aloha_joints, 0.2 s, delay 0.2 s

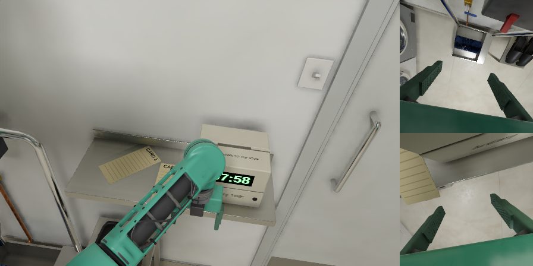R joints 32 -14 29 86 135 126 104, 355 -454 23, 0 0 -100, 0 -100 0, 104. L joints 17 -8 16 95 134 129 116, 394 358 23, 0 0 -100, 0 -100 0, 104. Torso joints 580. Base. Camera -86 -456 735, 75 3 -67, 11 -99 8
[0.302, -0.144, 0.286, 1.654, 2.331, 2.254, 2.029, 1.00, 0.552, -0.246, 0.514, 1.497, 2.364, 2.201, 1.812, 1.00, 0.580, 0.000, 0.000, 0.000]

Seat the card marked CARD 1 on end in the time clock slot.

[0.302, -0.144, 0.286, 1.654, 2.331, 2.254, 2.029, 1.00, 0.415, -0.339, 0.537, 1.627, 2.351, 2.242, 1.940, 0.62, 0.580, 0.000, 0.000, 0.000]
